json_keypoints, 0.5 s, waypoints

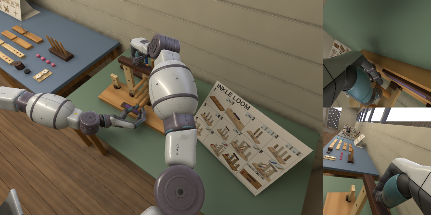R 800 413 1083, -11 34 -94, 24 92 31, 0, tips 17 59 149, 26 67 156, 9 56 79. L 725 334 866, 96 29 -4, -24 84 50, 6, tips 21 -46 152, 34 -71 154, 8 -74 153. Base. Camera 479 -179 1637, 36 46 -81, 77 -64 -3
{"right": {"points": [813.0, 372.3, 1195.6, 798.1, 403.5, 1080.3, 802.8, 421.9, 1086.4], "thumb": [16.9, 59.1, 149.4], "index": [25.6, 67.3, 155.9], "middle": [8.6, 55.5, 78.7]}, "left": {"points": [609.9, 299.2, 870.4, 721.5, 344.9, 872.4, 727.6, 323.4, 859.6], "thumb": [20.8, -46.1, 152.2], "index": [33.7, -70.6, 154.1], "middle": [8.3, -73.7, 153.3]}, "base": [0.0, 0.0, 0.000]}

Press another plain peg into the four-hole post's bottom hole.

{"right": {"points": [817.5, 378.3, 1175.4, 802.0, 408.2, 1059.8, 806.8, 426.7, 1065.7], "thumb": [24.5, 77.9, 141.2], "index": [30.4, 36.1, 141.9], "middle": [8.6, 55.6, 78.7]}, "left": {"points": [612.5, 300.7, 866.3, 724.0, 347.2, 868.9, 730.5, 324.1, 855.3], "thumb": [20.8, -45.0, 152.2], "index": [33.8, -71.6, 154.2], "middle": [8.3, -74.7, 153.3]}, "base": [0.0, 0.2, 0.000]}
